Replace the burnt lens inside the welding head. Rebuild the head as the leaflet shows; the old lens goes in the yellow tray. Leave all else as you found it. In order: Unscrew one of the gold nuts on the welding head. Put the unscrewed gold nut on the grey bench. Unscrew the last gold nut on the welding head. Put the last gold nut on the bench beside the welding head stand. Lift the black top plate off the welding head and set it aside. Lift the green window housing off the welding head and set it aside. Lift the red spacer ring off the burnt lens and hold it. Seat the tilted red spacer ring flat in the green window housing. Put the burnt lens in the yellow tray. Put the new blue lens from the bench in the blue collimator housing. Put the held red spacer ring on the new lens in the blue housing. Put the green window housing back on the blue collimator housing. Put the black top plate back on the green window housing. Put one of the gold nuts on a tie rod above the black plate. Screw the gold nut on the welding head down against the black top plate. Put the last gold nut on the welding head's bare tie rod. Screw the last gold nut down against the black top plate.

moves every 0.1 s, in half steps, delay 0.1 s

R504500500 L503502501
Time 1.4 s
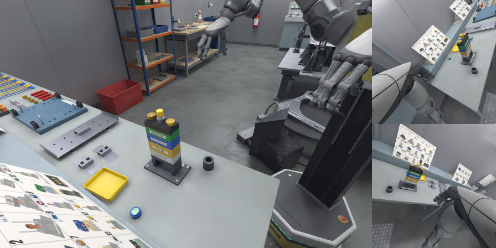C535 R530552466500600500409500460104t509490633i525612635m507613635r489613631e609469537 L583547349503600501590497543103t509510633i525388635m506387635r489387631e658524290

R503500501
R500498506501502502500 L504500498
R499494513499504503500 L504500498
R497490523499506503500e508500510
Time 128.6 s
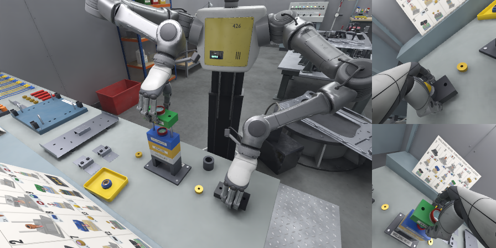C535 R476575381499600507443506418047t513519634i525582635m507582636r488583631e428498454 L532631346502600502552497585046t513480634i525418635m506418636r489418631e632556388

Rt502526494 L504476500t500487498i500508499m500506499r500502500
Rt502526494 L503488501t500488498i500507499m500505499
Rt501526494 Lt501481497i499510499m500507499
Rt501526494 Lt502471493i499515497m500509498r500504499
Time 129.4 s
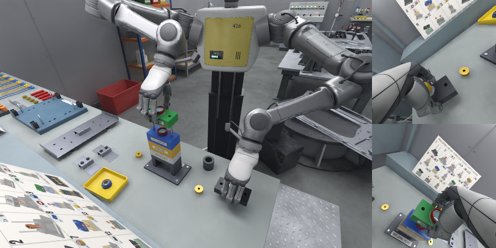C535 R476575381499600507443506418047t513519634i525582635m507582636r488583631e428499453 L532627346502600503552497585046t513481634i525419635m506419636r489418631e632554388

R501512497t501526494 Lt502471493i499515497r500504499
R501514497t502526494 Lt502473494i499514497m500508498
R500516500498500501500t502527494i498487498m500493498 Lt501474494i499513497r500503500
R500514500496500500500t502527494 Lt501475495
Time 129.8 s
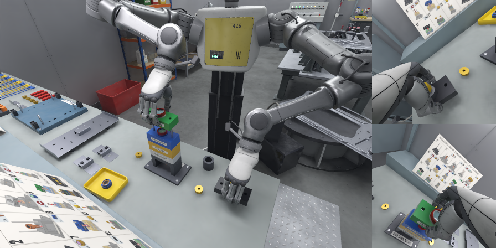C535 R476578381499600507444506418047t513518634i525581635m507581636r488582631e428501453 L532627346502600502552497585046t513482634i525419635m506419636r489419631e632554388

R501510502493500499500t502528494i499488498 Lt501476495
R503504501t502527494 Lt501475495
R503502501t502527494 Lt501474495r500504499
Rt502527494 Lt501473494
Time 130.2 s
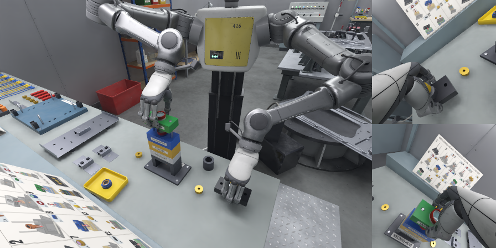C535 R476580381500600504444503417047t513518634i525581635m507581636r488582631e427503453 L532627346502600503552497585046t513482634i525419635m506419636r489419632e632554388

R503498501t502527494 Lt501472494i499514498
Rt502527494 Lt501472494
R503502501497500499500t502526494 Lt501473494
R504508505495500498500t502526494 Lt501474494
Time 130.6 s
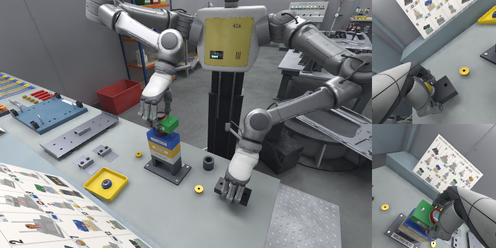C535 R476581381500600504444503417047t513518634i525581635m507581636r488582631e426503453 L532627346502600503552497585046t513481634i525419636m506419636r489419631e632554388

R503518507495500498500t502526494 Lt501475494i500513497
R502528506t502528494r501497499e482520514 Lt501476495i500512497r500503499
R504528505t502529493i499486497m500492498e487518510 Lt501477495m500507498
R504518505t502529493e489516509 Lt501475495m500508498
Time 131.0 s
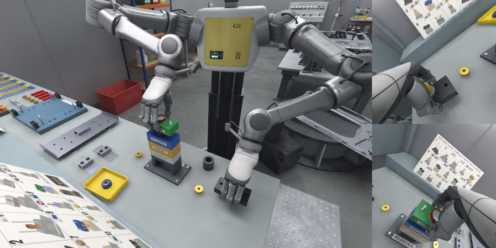C535 R476585382501600501444502417047t513519634i525581635m507582636r489582631e425507453 L532627346502600503552497585046t513482634i525419635m507419636r489418631e632554388

R503510503t502529493e486510512 Lt501473494i499513498
R503504503t502529493r500497500 L503498503t501472493i498514497
R503502503t502528493 Lt501472493
Rt502528493 Lt501473494
